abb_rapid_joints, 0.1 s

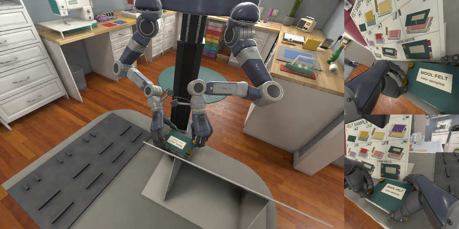R joints 85 30 -129 109 -7 -37 92, 435 -28 27, 22 66 -72, 97 -25 7, 96, tips 22 -8 124, 21 112 120, 1 102 124, -14 114 117, -28 111 98. L joints 28 57 -99 104 20 -99 101, 449 82 43, 0 0 -100, -90 -43 0, 18, tips 14 -29 125, 24 -63 126, 6 -62 125, -10 -40 66, -22 -39 60. Torso joints 522. Base. Camera 883 -4 597, -73 -5 -69, -14 99 7
T_ROB_R: MoveAbsJ [84.8,30.3,-128.6,108.8,-7.4,-36.6,91.8], vmax, fine, tool0;
T_ROB_R: g_MoveTo 96.0;
T_ROB_R: Set_thumb [21.6,-8.0,123.9];
T_ROB_R: Set_index [20.8,112.4,120.3];
T_ROB_R: Set_middle [0.9,102.2,123.6];
T_ROB_R: Set_ring [-13.8,114.4,117.4];
T_ROB_R: Set_little [-28.5,111.1,97.5];
T_ROB_L: MoveAbsJ [27.6,57.2,-98.8,103.9,19.8,-98.6,101.2], vmax, fine, tool0;
T_ROB_L: g_MoveTo 18.3;
T_ROB_L: Set_thumb [14.4,-28.8,125.4];
T_ROB_L: Set_index [24.3,-62.6,126.1];
T_ROB_L: Set_middle [6.4,-61.5,125.1];
T_ROB_L: Set_ring [-9.6,-39.7,65.6];
T_ROB_L: Set_little [-21.8,-38.8,59.7];
Set_torso [522.4];
Set_base [0.0,0.0,0.0];

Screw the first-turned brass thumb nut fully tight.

T_ROB_R: MoveAbsJ [84.9,30.3,-128.7,108.7,-7.6,-36.4,91.7], vmax, fine, tool0;
T_ROB_R: g_MoveTo 85.5;
T_ROB_R: Set_thumb [17.9,0.3,125.5];
T_ROB_R: Set_index [20.7,113.1,119.7];
T_ROB_R: Set_middle [1.8,92.3,124.7];
T_ROB_R: Set_ring [-12.4,114.2,118.1];
T_ROB_R: Set_little [-28.4,111.2,98.0];
T_ROB_L: MoveAbsJ [31.3,58.6,-101.6,105.9,19.8,-92.3,95.3], vmax, fine, tool0;
T_ROB_L: g_MoveTo 3.3;
T_ROB_L: Set_thumb [15.4,-34.8,124.4];
T_ROB_L: Set_index [23.3,-58.6,125.0];
T_ROB_L: Set_middle [6.4,-60.5,125.1];
T_ROB_L: Set_ring [-9.6,-40.7,65.6];
T_ROB_L: Set_little [-20.8,-38.8,59.7];
Set_base [0.1,-0.2,0.0];
